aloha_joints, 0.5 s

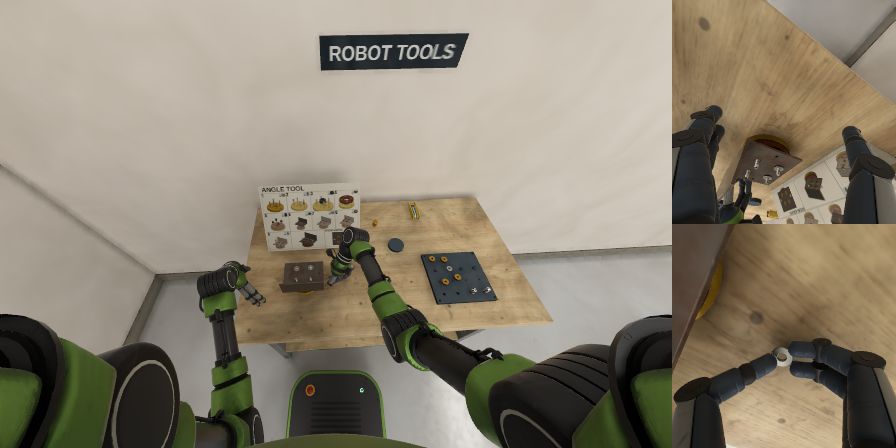R joints -18 20 68 36 -105 67, 510 -19 12, 0 0 -100, 70 -71 0, 11, tips 0 -16 128, 12 13 130, -12 12 131. L joints 20 -13 119 5 -64 -165, 447 306 97, 13 -22 -97, 86 50 0, 126, tips 0 75 145, 12 -74 147, -12 -74 147. Torso joints 707. Base. Head 0 52. Camera 109 1 887, 62 0 -79, 0 -100 0
[0.348, -0.228, 2.078, 0.090, -1.113, -2.874, 1.00, 0.000, 0.075, 0.145, 0.012, -0.074, 0.147, -0.012, -0.074, 0.147, -0.307, 0.342, 1.184, 0.631, -1.832, 1.172, 0.09, 0.000, -0.016, 0.128, 0.012, 0.013, 0.130, -0.012, 0.012, 0.131, 0.707, 0.000, 0.000, 0.000, 0.001, 0.901]

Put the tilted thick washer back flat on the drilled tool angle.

[0.348, -0.228, 2.078, 0.090, -1.113, -2.873, 1.00, 0.000, 0.075, 0.145, 0.012, -0.074, 0.147, -0.012, -0.074, 0.147, -0.279, 0.292, 1.266, 0.685, -1.729, 1.362, 0.06, 0.000, -0.014, 0.127, 0.012, 0.011, 0.130, -0.012, 0.011, 0.129, 0.707, 0.000, 0.000, 0.000, -0.001, 0.901]
